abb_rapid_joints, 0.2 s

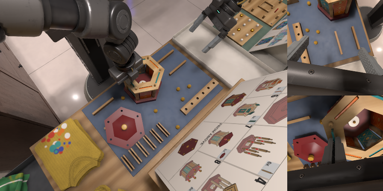R joints 122 2 -124 117 -47 14 22, 423 -52 167, 0 1 -100, 1 100 1, 3. L joints 108 51 -107 102 -62 37 31, 493 251 230, -15 -54 -83, -88 45 -13, 110. Torso joints 726. Base. Camera 666 -186 703, -28 23 -93, 67 74 -1
T_ROB_R: MoveAbsJ [121.8,1.7,-124.4,117.4,-46.7,14.1,22.0], vmax, fine, tool0;
T_ROB_R: g_MoveTo 2.7;
T_ROB_L: MoveAbsJ [108.3,50.8,-106.5,102.4,-62.0,37.5,31.2], vmax, fine, tool0;
T_ROB_L: g_MoveTo 109.9;
Set_torso [725.7];
Set_base [0.0,0.0,0.0];

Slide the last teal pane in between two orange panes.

T_ROB_R: MoveAbsJ [121.4,1.6,-124.5,117.5,-46.7,13.7,22.1], vmax, fine, tool0;
T_ROB_R: g_MoveTo 0.0;
